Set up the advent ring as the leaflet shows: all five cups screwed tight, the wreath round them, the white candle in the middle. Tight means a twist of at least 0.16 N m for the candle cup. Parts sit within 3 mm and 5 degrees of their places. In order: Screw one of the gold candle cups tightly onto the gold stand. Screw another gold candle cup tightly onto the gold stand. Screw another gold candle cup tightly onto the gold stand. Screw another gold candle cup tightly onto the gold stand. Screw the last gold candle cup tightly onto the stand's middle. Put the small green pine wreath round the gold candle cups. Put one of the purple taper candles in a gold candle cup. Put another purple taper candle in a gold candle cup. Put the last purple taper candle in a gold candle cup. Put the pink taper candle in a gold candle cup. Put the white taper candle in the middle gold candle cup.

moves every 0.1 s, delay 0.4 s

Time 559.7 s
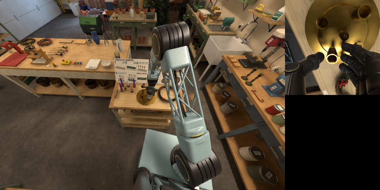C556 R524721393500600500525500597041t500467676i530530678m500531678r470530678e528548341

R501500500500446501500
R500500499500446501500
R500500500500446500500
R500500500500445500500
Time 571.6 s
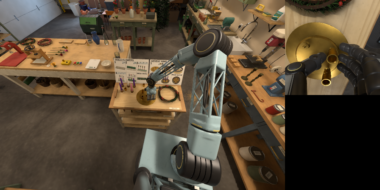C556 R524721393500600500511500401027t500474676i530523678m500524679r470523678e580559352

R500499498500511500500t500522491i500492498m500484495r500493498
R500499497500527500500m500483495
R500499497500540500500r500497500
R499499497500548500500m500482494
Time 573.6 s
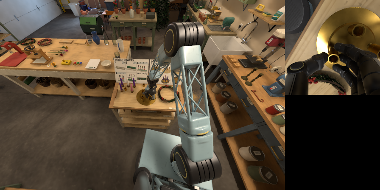C556 R524721393500600500457500590023t500478675i530513675m500525679r470511675e541548345

R500500501500555499500
R500500501500555500500t500512496i500499500m500485496r500499500
R501500500500555500500
R501500500500555500500
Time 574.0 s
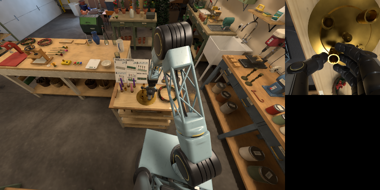C556 R524721393500600500525500597023t500478675i530514676m500525679r470513675e530548342

R501501500500555499500
R501500500500555499500
R501500500500554500500
R501501499500553500500
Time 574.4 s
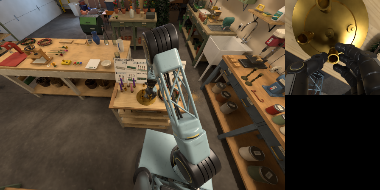C556 R523721393500600500592501540023t500478676i530513676m500524679r470512675e518550339

R501501499500552500500t500511496i500501500e469513491
R501501499500551499500
R501501499500550499500t500510497r500501501
R501501499500549500500
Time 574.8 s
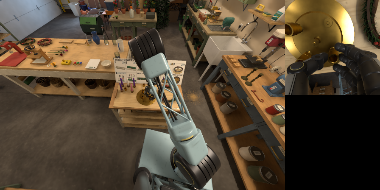C556 R524721393499600500593500463023t500478676i530513676m500524679r470512675e507553336

R501501499500548500500
R501501499500547500500
R500501499500546500500m500486496
R500501499500536500500i500501500
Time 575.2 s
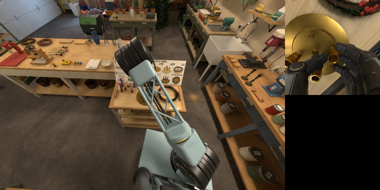C556 R524722394500600500544500410023t500478676i530514676m500524679r470513676e494559332

R500501499500518500500t500509497
Rm500487496
hold
hold
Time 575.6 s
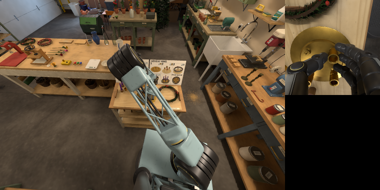C556 R524722394500600500478500402023t500478676i530514676m500524679r470513676e486564329

Rt500505499m500493498
Rt500501500m500499500
R499500498t500499500m500501500r500501500
R499501498500496500500i500501500
R499501498500482500500t500499500i500502500m500501500r500502500e504498501
R500500499499467500500t500500499i500503500m500502500r500502500
R501500500499457500500t500496499i500506500m500505500r500506500
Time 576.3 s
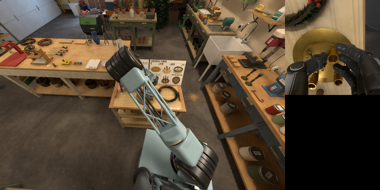C556 R524722394500600500469500405025t500477676i530515676m500525679r470513676e484565329

R501500500500453500500t500492499i500511501m500507499r500513501
R501499500500452500500t500490499i500511501m500505499r500513501
R500499499500451500500t500494500i500509501m500502499r500510501
R499499500500450501500t500498500i500505501r500505501
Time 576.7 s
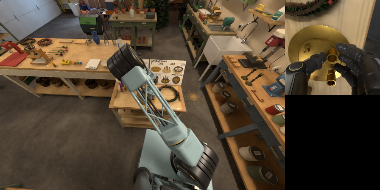C556 R524721393500600500492500400028t500474676i530516676m500526679r470515676e486564329

R500500500500449501500i500503501r500503501
R501499500500449500500
R501499500500448500500t500501500r500501500e523490507
R500499500500448500500
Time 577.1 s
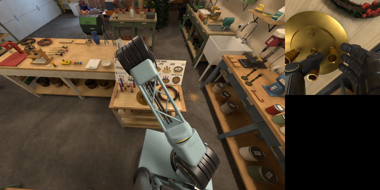C556 R524721393500600500565500424042t500466676i530528677m500531678r470528677e496558333

R501499500500448501500
R501500499500448501500
R501500500500449500500
R500500501500449500500
